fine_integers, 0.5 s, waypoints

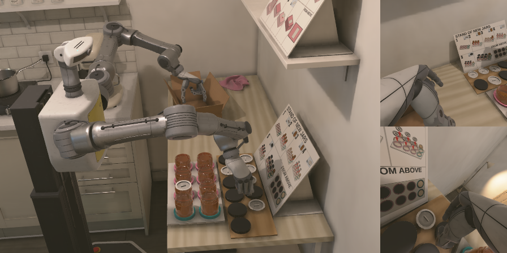R 688 -153 77, 6 0 -100, 39 -92 2, 6, tips 17 35 122, 18 67 124, 7 47 80, -11 44 71. L 501 361 228, 5 -34 -94, -99 -13 0, 55, tips 11 -2 134, 16 -100 136, 7 -47 80, -11 -44 71. Base. Camera 539 -1391 1101, -3 86 -50, 100 1 -5
68815,-15309,7732,30707,6178,895,612,1707,3463,12195,1812,6739,12399,683,4653,7964,-1076,4375,7117,50061,36096,22800,21655,-19070,3868,5541,1063,-191,13377,1608,-9977,13552,711,-4729,7998,-1084,-4370,7132,0,0,0

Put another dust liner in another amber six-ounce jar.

72962,-16355,4845,30655,6844,68,623,1701,3416,12233,1793,6700,12424,669,4677,7935,-1075,4375,7126,50008,36095,22793,21639,-19066,3862,5573,1079,-140,13359,1587,-9997,13544,712,-4729,8008,-1080,-4354,7110,4,5,-2
